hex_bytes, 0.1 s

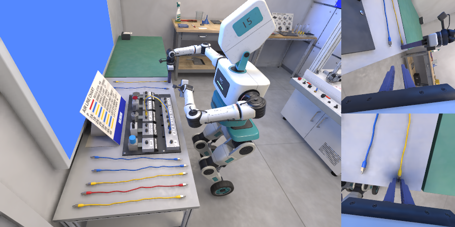R 32 804 1385, 0 100 0, -11 0 99, 16. L 120 765 1220, -13 49 86, 3 -87 50, 24. Base. Camera 816, 4 65 76, 100 -6 0

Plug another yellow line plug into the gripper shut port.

800800800800800800FFF800800800800800800CF8800800800
